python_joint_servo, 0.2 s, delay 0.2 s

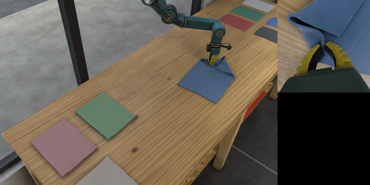R joints -39 -32 65 51 0 -84 -3, 286 152 13, 0 -1 -100, 67 -74 1, 6. Torso joints 496. Base. Camera 834 -1114 1026, -49 52 -70, 74 68 -1
arm.servo_j([-0.682, -0.563, 1.139, 0.895, -0.007, -1.471, -0.049])
arm.gripper.move(0.006)
torso.move(0.496)
base.move(0.000, 0.000, 0.000)

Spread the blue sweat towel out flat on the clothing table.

arm.servo_j([-0.783, -0.638, 1.208, 0.974, -0.005, -1.545, 0.051])
arm.gripper.move(0.007)
